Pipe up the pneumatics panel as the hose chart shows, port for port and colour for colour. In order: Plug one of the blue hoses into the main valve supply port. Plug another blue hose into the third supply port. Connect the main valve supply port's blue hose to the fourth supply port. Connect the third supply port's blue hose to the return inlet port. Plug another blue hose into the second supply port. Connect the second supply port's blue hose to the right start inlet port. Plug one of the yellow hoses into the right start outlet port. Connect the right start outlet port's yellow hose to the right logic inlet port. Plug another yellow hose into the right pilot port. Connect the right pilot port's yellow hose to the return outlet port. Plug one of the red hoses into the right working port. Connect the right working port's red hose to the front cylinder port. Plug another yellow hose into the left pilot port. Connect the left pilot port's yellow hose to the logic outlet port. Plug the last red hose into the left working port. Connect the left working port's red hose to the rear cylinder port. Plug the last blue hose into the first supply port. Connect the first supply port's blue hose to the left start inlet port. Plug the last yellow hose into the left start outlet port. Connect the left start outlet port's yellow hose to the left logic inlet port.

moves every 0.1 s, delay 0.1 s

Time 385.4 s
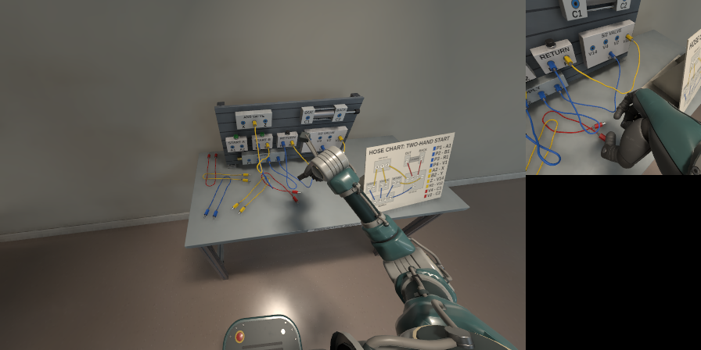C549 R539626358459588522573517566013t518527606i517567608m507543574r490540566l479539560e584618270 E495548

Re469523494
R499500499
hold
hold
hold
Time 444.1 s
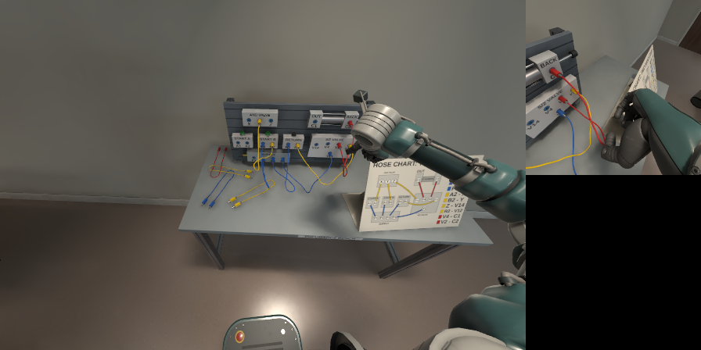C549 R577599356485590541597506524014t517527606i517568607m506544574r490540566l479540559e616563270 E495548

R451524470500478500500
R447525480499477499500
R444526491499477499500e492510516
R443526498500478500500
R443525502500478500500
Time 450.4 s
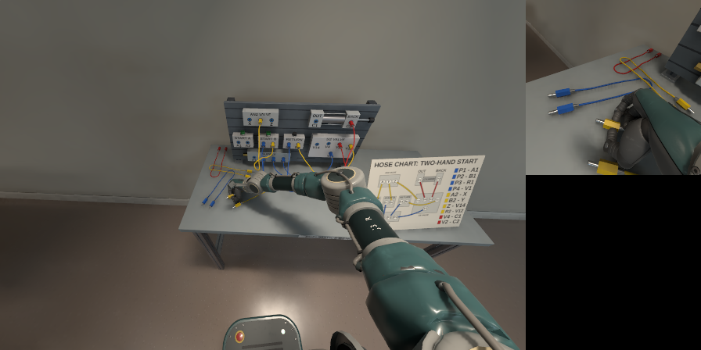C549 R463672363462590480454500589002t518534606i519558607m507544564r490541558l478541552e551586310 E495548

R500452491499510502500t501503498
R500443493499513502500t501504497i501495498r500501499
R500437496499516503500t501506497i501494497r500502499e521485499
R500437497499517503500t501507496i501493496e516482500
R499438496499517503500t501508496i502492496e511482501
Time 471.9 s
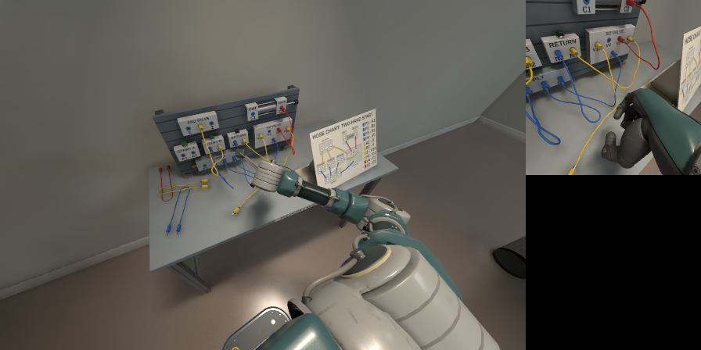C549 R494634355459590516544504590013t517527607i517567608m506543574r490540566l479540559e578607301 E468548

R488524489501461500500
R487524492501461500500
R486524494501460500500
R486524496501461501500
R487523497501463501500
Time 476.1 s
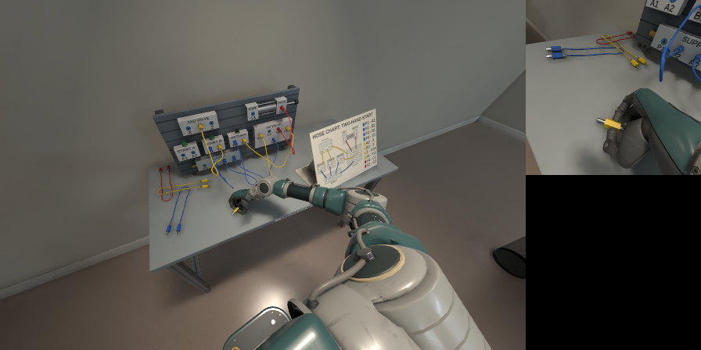C549 R470675345475590465420501560002t518534606i519558606m506544566r491540559l479541554e569606308 E468548

R504475491499508500500t501508496i501492497m500500497r499501498l500501498
R505466490499514500500t501505498i501494499m500501498l500501498
R504461491499520499500i501495499r499501499
R503459493499525499500t501506497i501494498m500501499r500501499
R502458496499530499500t501508496i501492496
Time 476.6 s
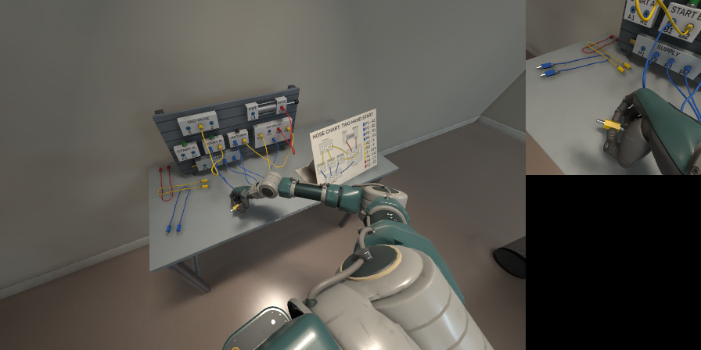C549 R472658342467590473440502580003t518533607i519558608m506545563r490541557l478541551e579600306 E468548

R502456497499534500500t501509496r500502499
R501453498499537500500t501510495i502491495
R501452498499538500500t501511494i502490495
R501451498498538500500
R501451499498538500500
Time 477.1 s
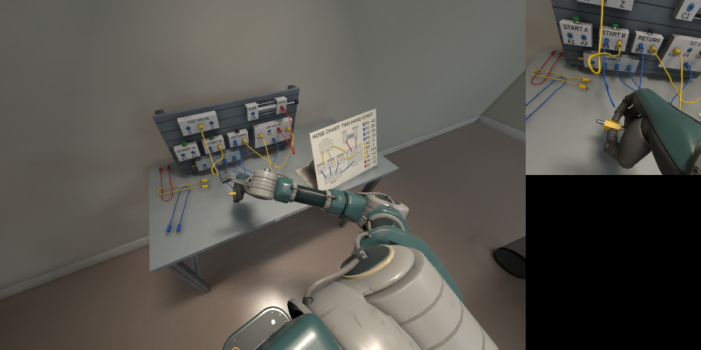C549 R473633343455589498502504600003t517534606i519557607m506545563r490543556l478542551e574607304 E468548

R500457499499534500500t502511494
R499468500499526500500e460508514
R499477501499519499500
R498480502499516499500
R495480500499514500500e482475527
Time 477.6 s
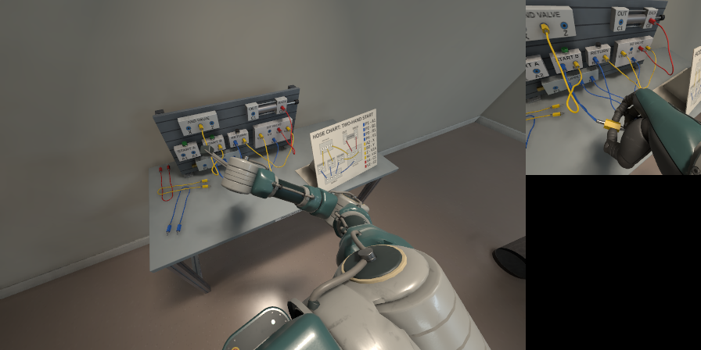C549 R474617344457589516544505590002t517534606i519557607m506545563r490543556l478542551e558611309 E468548

R494480502500514500500e496441545
R497481509500515500500t502510495i502492496e500424546
R497482513499515500500t502511494i502491496e495429536
R496481513499514500500e491437526
R495481512499514500500e486447518
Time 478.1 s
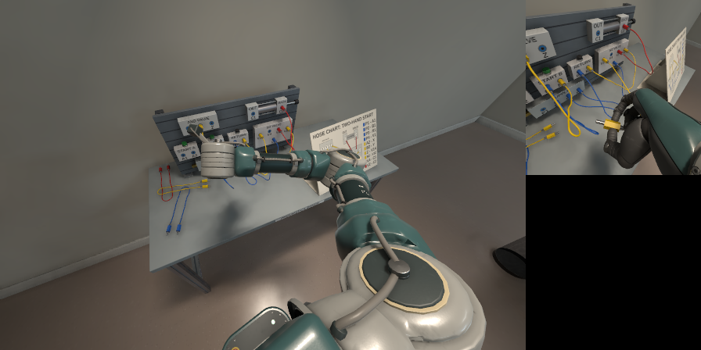C549 R471607350463589528568505573002t517534606i520557607m506545563r490543556l478542551e551579329 E468548

R490478521499516500500e479454514
R483476536499519500500t502509495i500492496e470461511
R477480549499519501500t502508496i500493497e464470507
R475488554500516501500t502507497i500494498e462482503
R476499552500511501500t502508496i500493497e464492501
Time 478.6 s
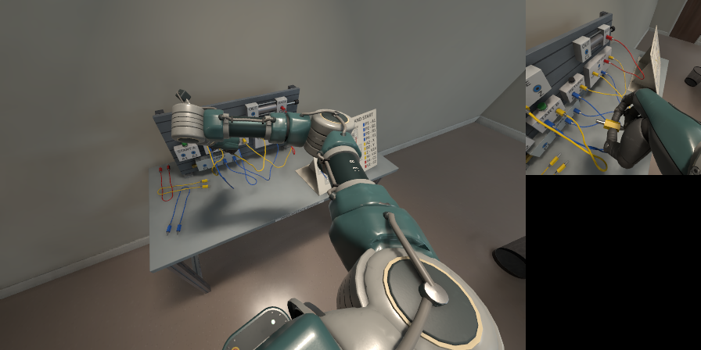C549 R464598368471589536586507551003t517534606i519558607m506545563r490543556l478542551e539563333 E468548

R478508547500506501500t502510495i501492496e468500499
R481512541501503501500t502511494i501491495e470503498
R484511535
R487510528501501500500
R489509521
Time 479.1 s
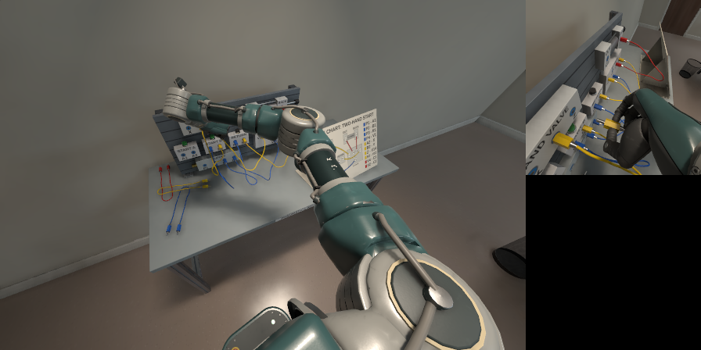C549 R453602392475589539591508542003t518534606i518557607m506545563r490543556l478542551e519561332 E468548

R492506513
hold
Rt501510495i501492497
R501500498t501506497i501495499
Rt501505497i501496499
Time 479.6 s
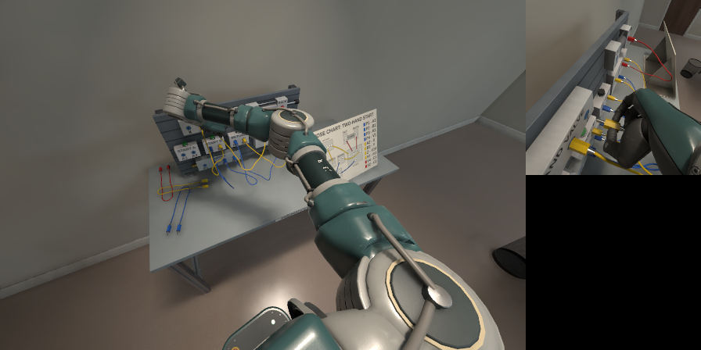C549 R451603396474588539591508542003t518534606i518558608m506545563r490543556l478542551e516561332 E468548

hold
R499500498
hold
hold
R500500498
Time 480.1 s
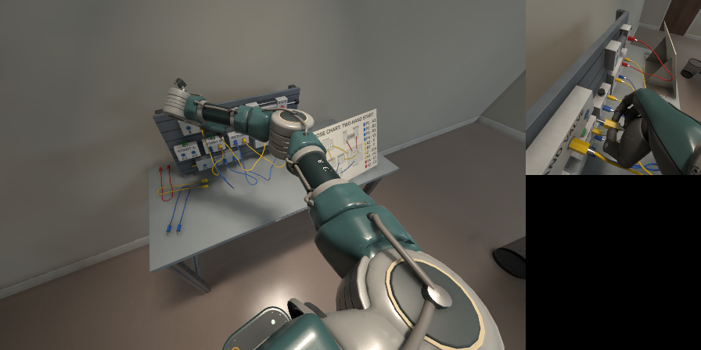C549 R451604396474588539590508542003t518534606i519558608m506545563r490543556l478542551e516562331 E468548

hold
R498499502497502499500
R496498509493504497500
R496497510493503497500
R497498505
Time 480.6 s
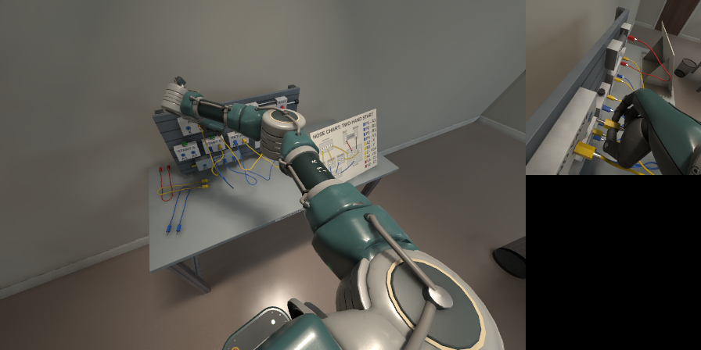C549 R450604398478591534592508538003t518534606i519558608m506545563r490543556l478542551e511561330 E468548

R499499502t500505498
R500499501
R500499501
R499499500
R498499500
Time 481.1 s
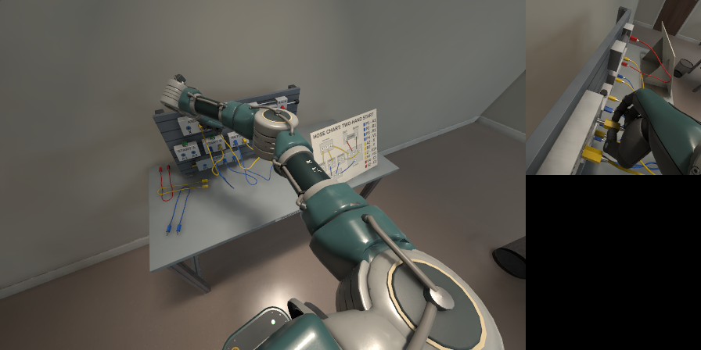C549 R450604400479592533592508538003t518533607i519558608m506545563r490543556l478542551e506560329 E468548

R498499500
Ri501494497
R499500500t502506497i501493496
Rt502508497i501492496
Rt502509496i501492496
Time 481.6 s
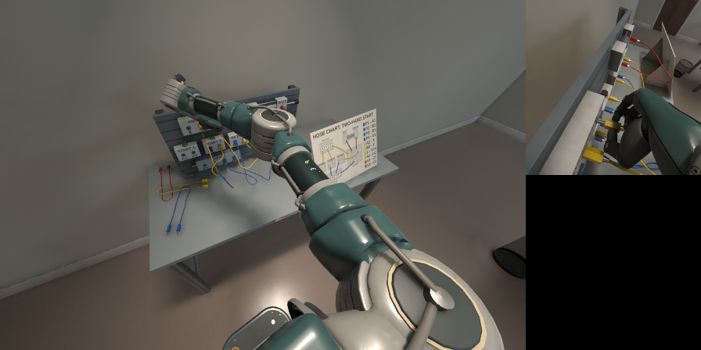C549 R450603401479592533592508538003t517533606i519558607m506545563r490543556l478542551e505560329 E468548

Rt503510495i502491495
R500500497t503511494i502490495
R502500493
R503499492
Rt501508497i501493498
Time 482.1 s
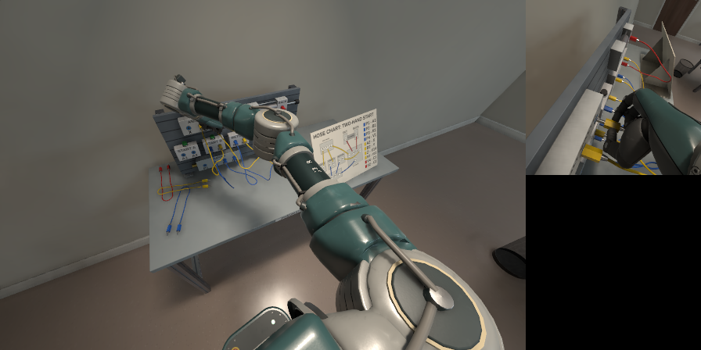C549 R450604400479592533592508538002t518534606i519557607m506545563r490543556l478542551e507560329 E468548

Rt500505498i500496499
hold
hold
Rt501505497
hold
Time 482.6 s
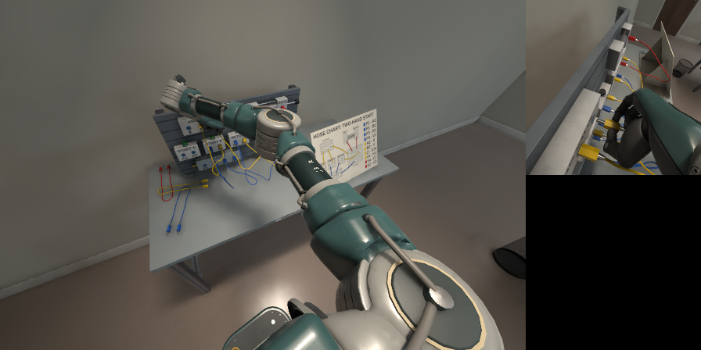C549 R450604399479592533592508538003t518533607i518558608m506545563r490543556l478542551e508560329 E468548

R501499498
hold
R501499498
hold
hold
R498498499500500499500
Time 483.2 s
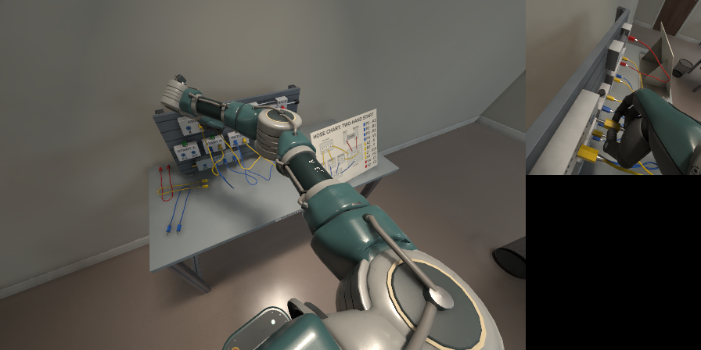C549 R451603399479592533592508538003t518533606i518558608m506545563r490543556l478542551e508560330 E468548

R497497501499499499500
R497498501
R498499501
R499499500
R499499500
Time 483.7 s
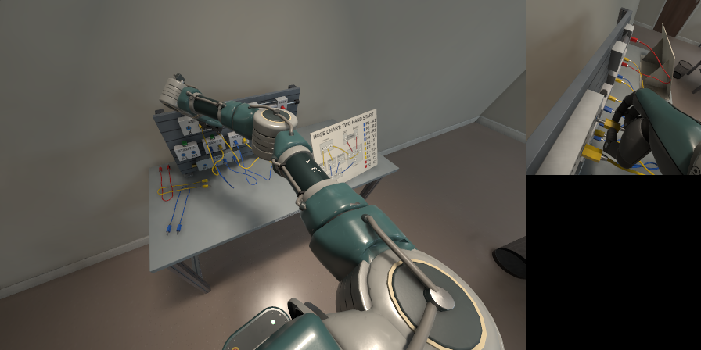C549 R450603400479593532592507539003t518533606i518558608m506545563r490543556l478542551e506560329 E468548

R499499500
R499499500
hold
R500499499
hold
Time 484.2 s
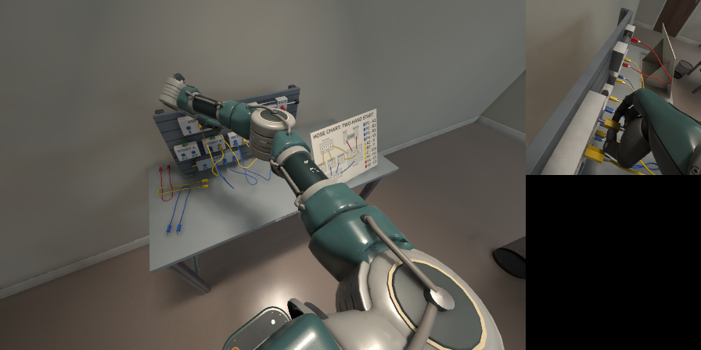C549 R449603401479593532592507539003t518533606i518558608m506545563r490543556l478542551e505559328 E468548

hold
R499499499t500506498i501494497
R499499501t501508496i502492495
R498499502i502491495
R497499502t502510495i502490495
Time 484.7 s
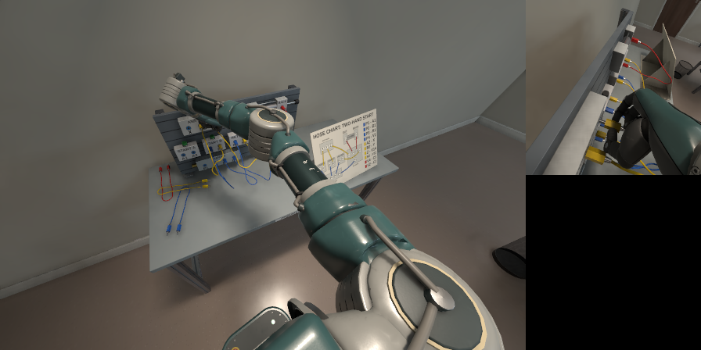C549 R449603402479593532592507538003t517534606i519558607m506545563r490543556l478542551e504559328 E468548

R497499502t502512494i502489494
R497499503t502514493i502487493
Rt503515493i502485492
R497499501t504516491i502484490
Rt504517490i501483489
